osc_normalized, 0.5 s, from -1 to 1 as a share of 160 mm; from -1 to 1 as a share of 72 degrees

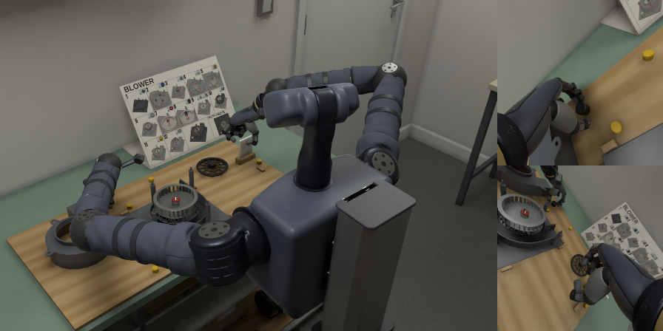R 542 -196 184, 0 0 -100, 83 56 0, 18, tips 17 23 106, 17 70 108, 6 43 74, -10 40 66, -21 39 60. L 725 191 29, 0 0 -100, -100 1 0, 40, tips 15 -19 124, 24 -74 125, 7 -75 125, -10 -40 66, -21 -40 59. Base. Camera -538 649 1050, 64 -52 -57, -62 -79 2

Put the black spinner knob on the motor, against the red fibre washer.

[0.000, 0.000, 0.000, 0.000, 0.000, 0.000, 0.61, 0.000, 0.000, 0.000, 0.000, 0.000, 0.000, 0.000, 0.000, 0.000, 0.000, 0.000, 0.000, 0.000, 0.000, 0.000, 0.000, 0.000, 0.000, 0.000, 0.000, 0.000, 0.58, 0.002, -0.048, 0.001, 0.000, 0.054, 0.001, 0.000, 0.054, 0.001, -0.006, 0.000, 0.001, 0.000, 0.000, 0.000, 0.000, 0.000, 0.000]
